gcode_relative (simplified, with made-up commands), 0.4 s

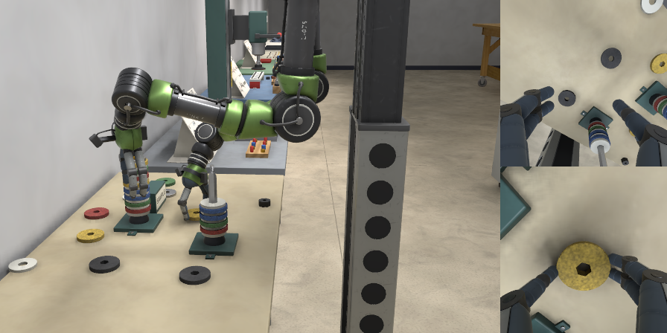R 391 -148 23, 0 0 -100, -54 -84 0, 69, tips 0 -44 145, 12 42 147, -12 42 146. L 460 235 241, 0 0 -100, 53 -85 0, 84, tips 0 51 146, 12 -50 147, -12 -50 147. Base. Camera 82 1358 631, 9 -95 -29, -100 -9 -1

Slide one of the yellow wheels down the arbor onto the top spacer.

T1 G91 G1 X-0.6 Y5.6 Z51.3 A0.0 B0.0 C0.5 S54.4
T2 G91 G1 X0.0 Y0.0 Z0.0 A0.0 B0.0 C0.0 S84.0
